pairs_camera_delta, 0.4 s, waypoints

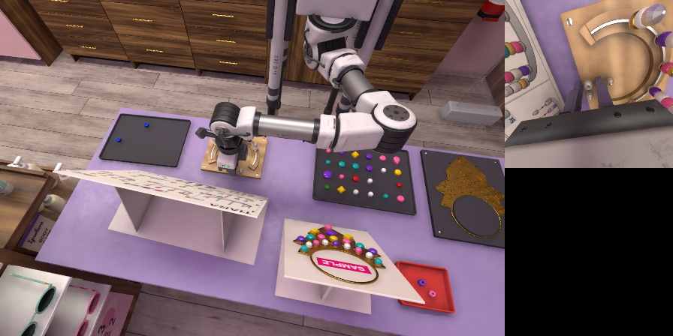R -57 0 792, 1 49 87, 18 -86 48, 25. Base. Camera 714, -1 -49 -87

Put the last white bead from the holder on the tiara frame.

position x=+0 y=-1 z=-2 rotation rx=-0.1 ry=+0.0 rz=+0.0 grip=-16
